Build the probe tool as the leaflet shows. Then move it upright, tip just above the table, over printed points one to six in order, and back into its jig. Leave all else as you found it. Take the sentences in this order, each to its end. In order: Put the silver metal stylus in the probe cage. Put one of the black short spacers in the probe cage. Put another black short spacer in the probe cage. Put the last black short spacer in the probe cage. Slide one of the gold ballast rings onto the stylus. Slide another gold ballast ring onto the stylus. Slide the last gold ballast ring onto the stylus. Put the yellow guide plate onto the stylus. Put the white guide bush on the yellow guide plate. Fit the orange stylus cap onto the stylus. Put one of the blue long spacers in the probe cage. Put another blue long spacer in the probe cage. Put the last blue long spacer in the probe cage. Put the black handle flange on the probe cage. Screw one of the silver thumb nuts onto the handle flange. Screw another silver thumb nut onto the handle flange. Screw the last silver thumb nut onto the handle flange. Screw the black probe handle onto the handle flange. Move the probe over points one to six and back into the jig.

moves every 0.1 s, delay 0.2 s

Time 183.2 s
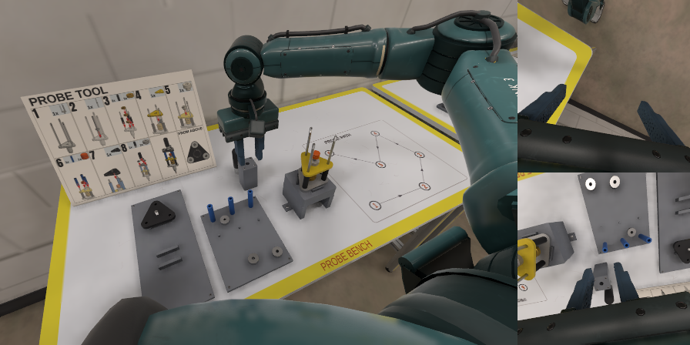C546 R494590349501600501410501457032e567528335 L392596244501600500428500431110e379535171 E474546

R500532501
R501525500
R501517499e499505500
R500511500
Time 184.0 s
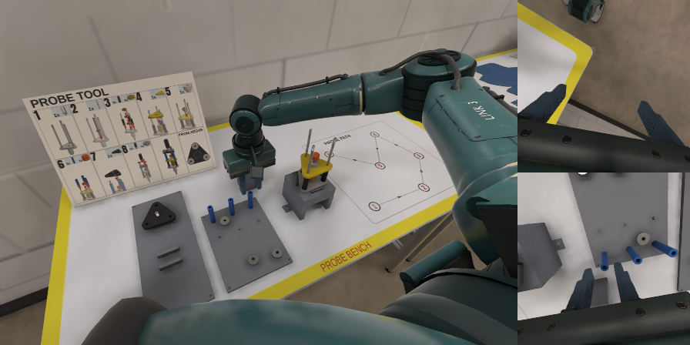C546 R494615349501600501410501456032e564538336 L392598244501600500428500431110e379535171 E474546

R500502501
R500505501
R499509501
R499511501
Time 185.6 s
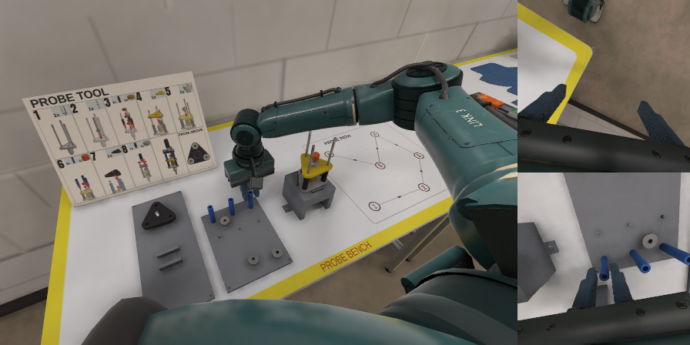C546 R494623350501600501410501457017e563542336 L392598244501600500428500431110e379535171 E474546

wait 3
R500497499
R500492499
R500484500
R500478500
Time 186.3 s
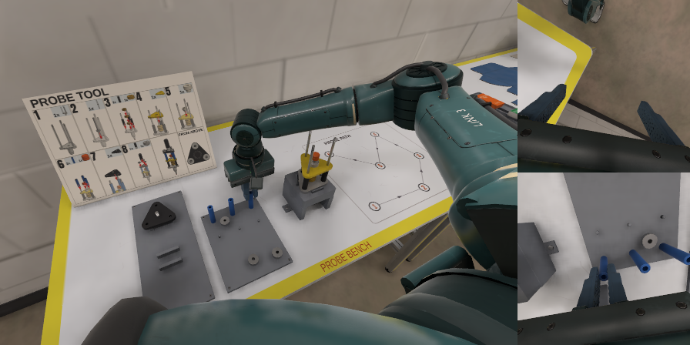C546 R494623350501600501410501456013e563542336 L392598244501600500428500431110e379535171 E474546

R499470500e504483500
R499463499 Le500503500
R499458501e504480499
R500456501
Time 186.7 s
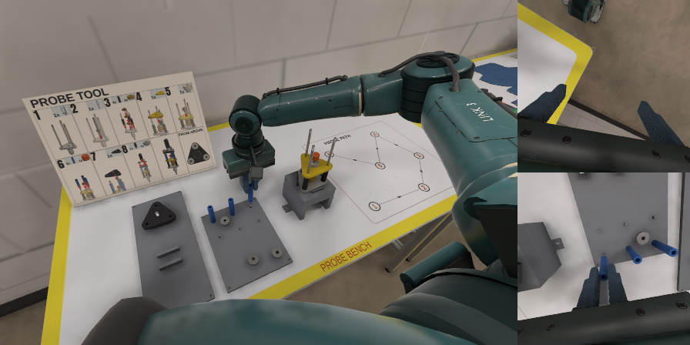C546 R494614349500600501410501456013e564538336 L392598244501600500428500431110e379535171 E474546

R500454502
R501456500
R500456499
R499455499e500479497
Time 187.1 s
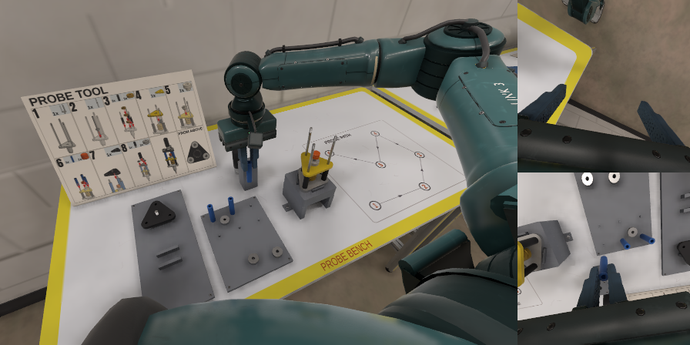C546 R494593350500600501410501457013e566528335 L392596244501600500428500431110e379535171 E474546

R500455501
R504456503
R513461506
R523467510
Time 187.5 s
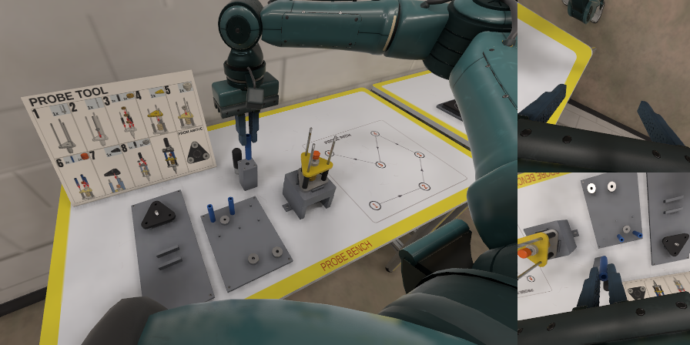C546 R494574350500600501410501456013e567520334 L392597244501600500428500431110e379535171 E474546

R533479513
R539489516e528499490
R542496517
R543498517500500500500
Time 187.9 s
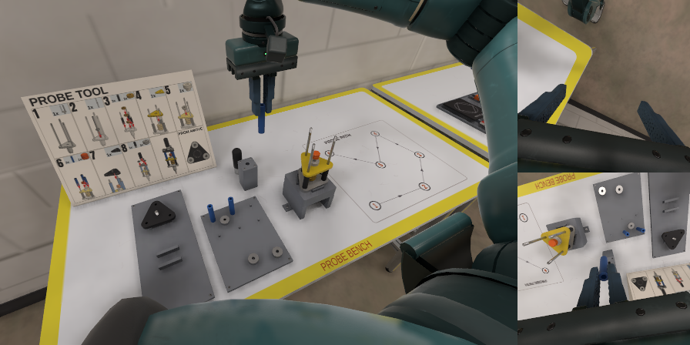C546 R503560354500600501410501456013e573516331 L392597244501600500428500431110e379535171 E474546

R541500517
R537502515
R528506511
R519510506
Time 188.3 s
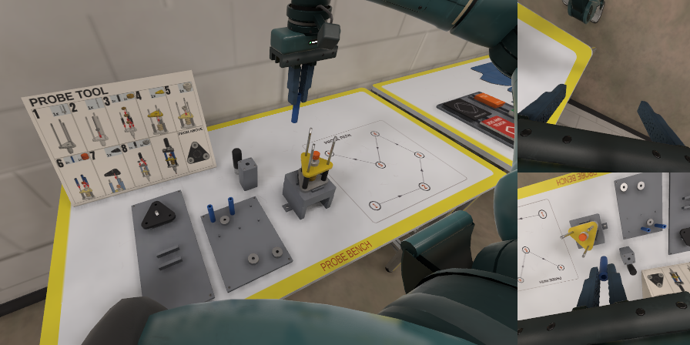C546 R519559360500600501410500456013e585519327 L392597244501600500428500431110e379535171 E474546

R509511503
R503509501
R500505500
hold
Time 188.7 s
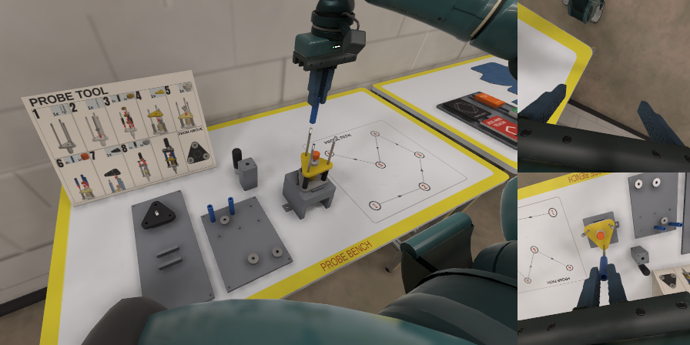C546 R530562364500600501410500457012e591522324 L392597244501600500428500431110e379535171 E474546

hold
hold
R500501499
R499502499e500497499
R499503499
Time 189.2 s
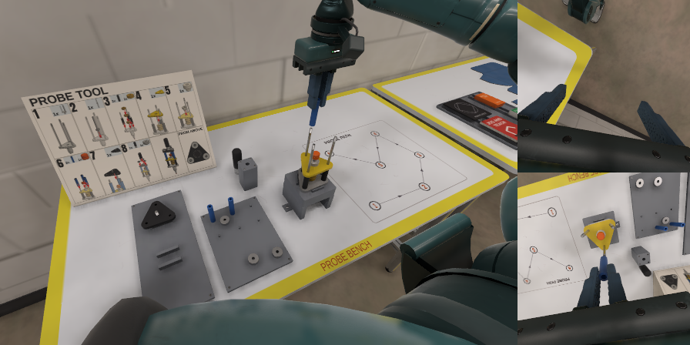C546 R530564365500600501410501456012e591522324 L392597244501600500428500431110e379535171 E474546

R499503500
R499504500
R500503500
R500503500
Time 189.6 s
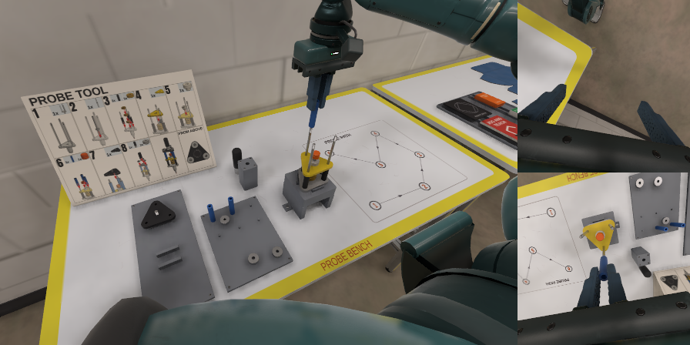C546 R529565364500600501410501456012e591521324 L392596244501600500428500431110e379535171 E474546

R500503500
R500504500
R500504500
R500504500
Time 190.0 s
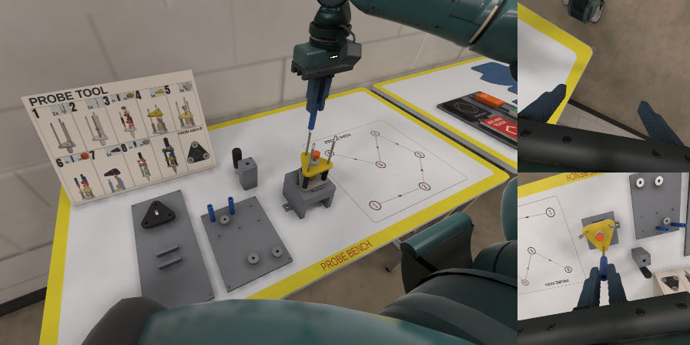C546 R529566364500600501410501456012e591522324 L392596244501600500428500431110e379535171 E474546

R500503500
R500502500
R500501499
R500501499
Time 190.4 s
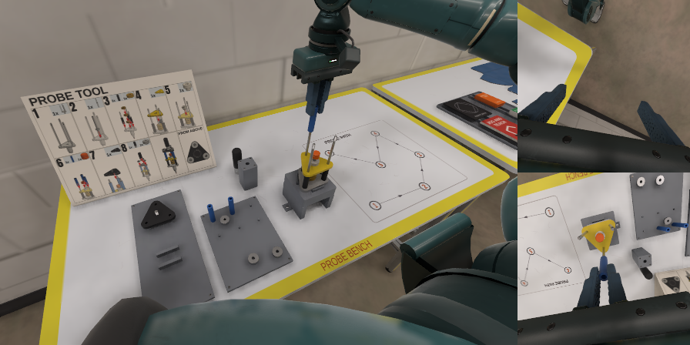C546 R529568364500600501410501456012e591522324 L392596244501600500428500431110e379535171 E474546

hold
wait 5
R500501500
R500502500
hold
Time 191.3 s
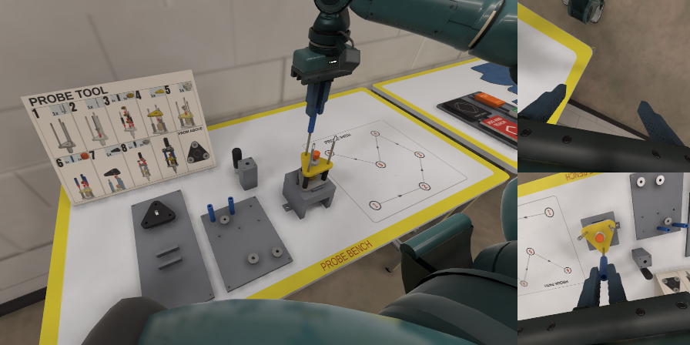C546 R529568364500600501410501456012e591523324 L392596244501600500428500431110e379535171 E474546

R500502500
hold
R500503500
R500506500
R500508500
R500500500
